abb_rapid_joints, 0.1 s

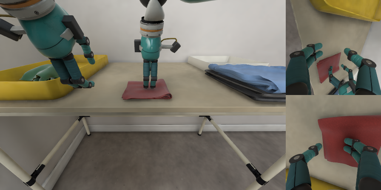R joints 105 41 -76 99 67 -83 -97, 546 -21 29, 31 1 -95, -95 -1 -31, 57, tips 0 -39 145, 12 36 146, -12 35 147. L joints 63 46 -35 144 29 -115 -109, 458 148 83, 64 0 -77, 77 1 64, 55, tips 0 37 146, 12 -36 147, -12 -36 147. Torso joints 385. Base. Head 0 29. Camera 186 0 156, 88 0 -48, 0 -100 0
T_ROB_R: MoveAbsJ [105.3,41.3,-76.4,99.4,67.2,-82.6,-97.4], vmax, fine, tool0;
T_ROB_R: g_MoveTo 57.0;
T_ROB_R: Set_thumb [0.0,-38.7,145.3];
T_ROB_R: Set_index [11.5,35.8,146.2];
T_ROB_R: Set_middle [-11.5,35.1,146.6];
T_ROB_L: MoveAbsJ [63.0,46.3,-35.0,143.9,29.1,-115.0,-108.8], vmax, fine, tool0;
T_ROB_L: g_MoveTo 55.4;
T_ROB_L: Set_thumb [0.0,36.8,145.9];
T_ROB_L: Set_index [11.5,-35.8,146.8];
T_ROB_L: Set_middle [-11.5,-35.7,146.8];
Set_torso [385.4];
Set_base [0.0,0.0,0.0];
Set_head [0.1,28.6];

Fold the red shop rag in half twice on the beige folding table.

T_ROB_R: MoveAbsJ [104.9,41.4,-76.7,101.3,66.6,-83.1,-95.8], vmax, fine, tool0;
T_ROB_R: g_MoveTo 64.0;
T_ROB_R: Set_thumb [0.0,-39.0,145.3];
T_ROB_R: Set_index [11.5,42.8,147.2];
T_ROB_R: Set_middle [-11.5,41.5,146.6];
T_ROB_L: MoveAbsJ [63.0,46.3,-34.9,143.8,29.1,-115.0,-108.8], vmax, fine, tool0;
T_ROB_L: g_MoveTo 55.6;
T_ROB_L: Set_thumb [0.0,37.0,145.9];
T_ROB_L: Set_index [11.5,-36.1,146.8];
T_ROB_L: Set_middle [-11.5,-35.9,146.9];
Set_head [0.1,28.7];
